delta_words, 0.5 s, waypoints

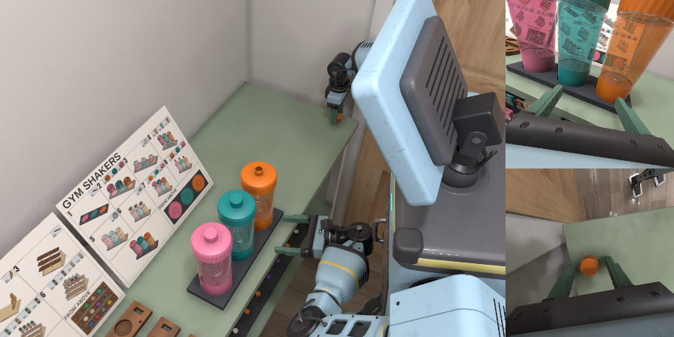R 305 1085 1254, 8 100 -3, -43 0 -90, 56. L 83 1051 717, -94 22 24, 25 0 97, 96. Base. Camera 1106, 0 74 68, 100 0 0

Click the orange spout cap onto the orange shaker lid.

R down 6 away 1 tipaway 0 close 35 L right 0 B500500500
